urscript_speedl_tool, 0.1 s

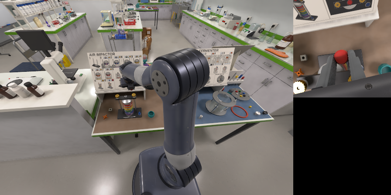R -110 487 513, -7 93 37, 98 -1 21, 24. Base. Head -6 49. Camera 751, 0 75 66, 100 0 0

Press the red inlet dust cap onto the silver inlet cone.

speedl(in_tool([-0.066, -0.116, -0.072, 0.00, 0.00, 0.00]), a=5)
rq_move(219)
set_base([0.000, 0.000, 0.00])
set_head([0.00, 0.00])
